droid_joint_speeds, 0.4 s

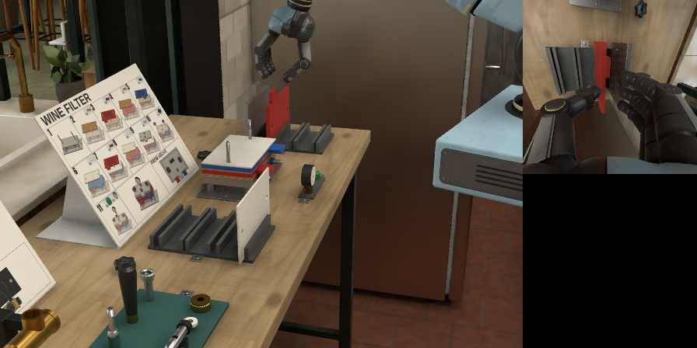R joints -6 56 -51 87 68 58 -85, 825 -296 200, 29 10 -95, 91 29 30, 30, tips 0 -28 175, 30 25 178, 0 25 178, -30 26 178. Torso joints 629. Camera -209 1205 684, 54 -74 -39, -81 -58 -2

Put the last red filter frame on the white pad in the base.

[0.10, 0.17, 0.09, -0.08, 0.13, -0.08, -0.10, 0.80, 0.000, 0.000, 0.000, 0.000, 0.000, 0.000, 0.000, 0.000, 0.000, 0.000, 0.000, 0.000, 0.001]
